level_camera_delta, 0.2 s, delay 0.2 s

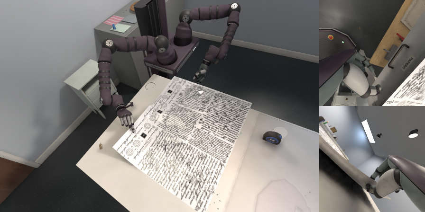R -269 809 405, 26 52 -81, 51 -79 -34, 0, tips 15 35 139, 15 44 142, 7 37 66, -9 36 57, -23 35 52. L 154 899 841, -78 19 -59, -23 -97 -1, 24, tips 15 -14 140, 15 -71 141, 6 -35 80, -9 -32 70, -22 -32 63. Camera 1754, -11 81 57, 99 13 0

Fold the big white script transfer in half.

R500500500t502517494i504482491m500500500r500499500l500499500 L510489471482485496501t500500500i500500500m500500500r500500500l500500500
